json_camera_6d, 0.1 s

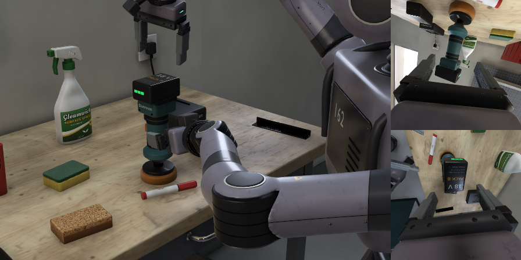R -76 -175 1224, -5 81 59, -86 -33 39, 94. L -45 8 1180, -40 -6 92, -90 22 -38, 94. Camera 616, 0 -93 -38
{"right": {"position": [-0.076, -0.175, 1.224], "rotation": [-0.506, 0.490, -0.710, -0.861, -0.331, 0.385], "gripper": 0.094}, "left": {"position": [-0.045, 0.008, 1.180], "rotation": [0.173, 0.975, 0.142, -0.901, 0.215, -0.376], "gripper": 0.094}}

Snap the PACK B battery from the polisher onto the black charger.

{"right": {"position": [-0.081, -0.175, 1.222], "rotation": [-0.577, 0.518, -0.632, -0.813, -0.291, 0.504], "gripper": 0.094}, "left": {"position": [-0.050, 0.015, 1.191], "rotation": [0.105, 0.978, 0.181, -0.921, 0.164, -0.352], "gripper": 0.094}}
